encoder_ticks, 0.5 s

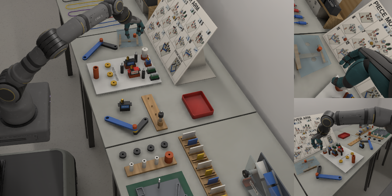R joints 15 39 64 74 -49 52 24, 563 251 103, 1 0 -100, 90 44 1, 37, tips 13 14 104, 18 64 105, 3 64 105. Torso joints 346. Camera 353 -1159 1134, 14 69 -71, 99 -16 4
2215,2495,2773,2891,1489,2638,2323,37,13,14,104,18,64,105,3,64,105,346

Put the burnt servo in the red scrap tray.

2436,2572,2958,2920,1610,2680,1918,37,13,14,104,18,64,105,3,64,105,346
